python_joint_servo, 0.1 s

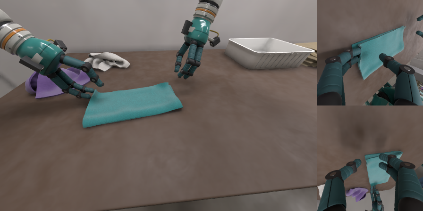R joints 95 38 -105 59 -45 65 17, 536 -100 65, -19 32 -93, -97 -17 14, 41, tips 0 -30 146, 12 28 146, -12 28 146. L joints 86 68 -105 95 -40 34 -85, 467 183 54, 5 -60 -80, -9 -80 60, 45, tips 0 30 146, 12 -29 147, -12 -35 147. Torso joints 484. Base. Head -3 45. Camera 190 -4 242, 71 -4 -71, -5 -100 0
right.servo_j([1.658, 0.657, -1.830, 1.031, -0.785, 1.135, 0.289])
right.gripper.move(0.041)
right.move_thumb(0.000, -0.030, 0.146)
right.move_index(0.012, 0.028, 0.146)
right.move_middle(-0.012, 0.028, 0.146)
left.servo_j([1.505, 1.195, -1.835, 1.663, -0.707, 0.602, -1.492])
left.gripper.move(0.045)
left.move_thumb(0.000, 0.030, 0.146)
left.move_index(0.012, -0.029, 0.147)
left.move_middle(-0.012, -0.035, 0.147)
torso.move(0.484)
base.move(0.000, 0.000, 0.000)
head.move(-0.053, 0.784)

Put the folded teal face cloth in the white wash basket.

right.servo_j([1.733, 0.704, -1.854, 1.183, -0.865, 1.066, 0.291])
right.gripper.move(0.043)
right.move_index(0.012, 0.029, 0.146)
right.move_middle(-0.012, 0.030, 0.146)
left.servo_j([1.629, 1.210, -1.923, 1.709, -0.763, 0.618, -1.385])
left.move_middle(-0.012, -0.031, 0.147)
